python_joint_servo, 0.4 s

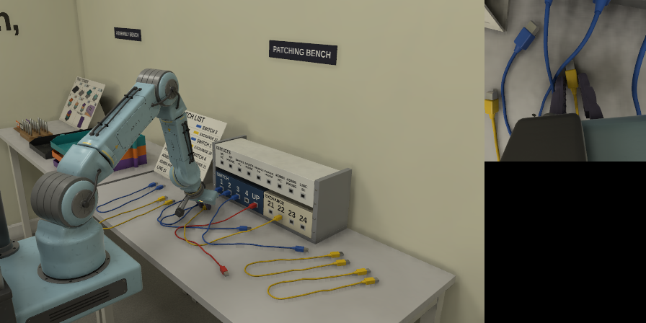R joints -20 55 1 110 3 -22 5, 602 213 765, 51 23 -83, 40 -92 0, 19. Torso joints 512. Base. Camera -250 -969 1446, 62 71 -33, 75 -66 0
arm.servo_j([-0.346, 0.956, 0.025, 1.923, 0.056, -0.383, 0.080])
arm.gripper.move(0.019)
torso.move(0.512)
base.move(0.000, 0.000, 0.000)

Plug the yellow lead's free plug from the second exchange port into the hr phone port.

arm.servo_j([-0.342, 0.956, 0.026, 1.924, 0.054, -0.384, 0.080])
arm.gripper.move(0.008)
